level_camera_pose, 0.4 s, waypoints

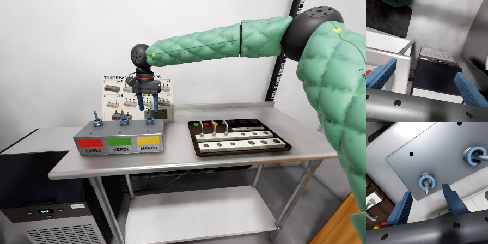R -150 240 589, 0 100 0, -98 0 21, 57. L -552 143 277, 0 100 0, -99 0 -10, 110. Base. Head -6 27. Camera 1343, 0 46 89, 100 0 0
R463560397500600500402500521057 L362536319500600500401500490110 B500500500 E500500

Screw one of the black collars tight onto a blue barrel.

R468554399500600500402500522057 B500501501 E501500
